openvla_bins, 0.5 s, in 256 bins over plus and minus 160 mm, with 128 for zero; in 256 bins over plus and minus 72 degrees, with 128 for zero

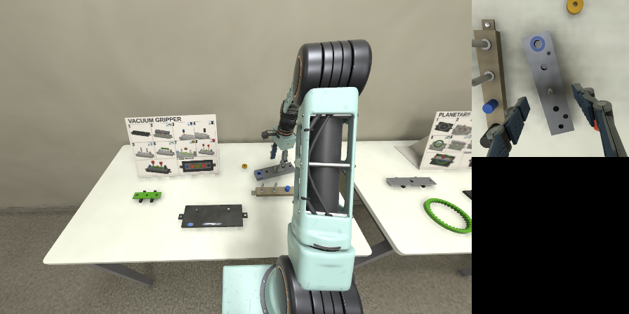R 202 23 801, 0 70 71, -29 -68 67, 74. Base. Camera 675, 0 -70 -71

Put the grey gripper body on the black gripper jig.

128 149 149 128 128 128 127 128 128 128
